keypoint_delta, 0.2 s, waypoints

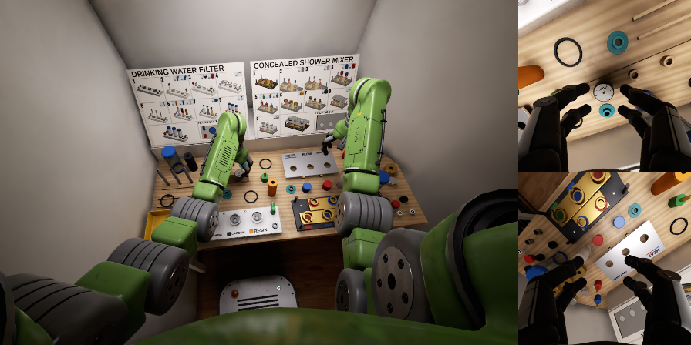R 280 619 446, 0 100 0, -85 0 53, 58, tips 18 -37 147, 18 37 147, -18 37 147, -18 -37 147. L -88 753 461, -1 100 -2, -95 -1 31, 43, tips 18 29 146, 18 -30 146, -18 -29 147, -18 29 147. Base. Camera 839, 0 86 51, 100 0 0

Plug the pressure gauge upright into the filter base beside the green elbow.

R500500500500500500500500500t500500500i500500500m500500500r500500500 L501514501498499507506499503t500500500i500499500m500500500r500500500 B500500500
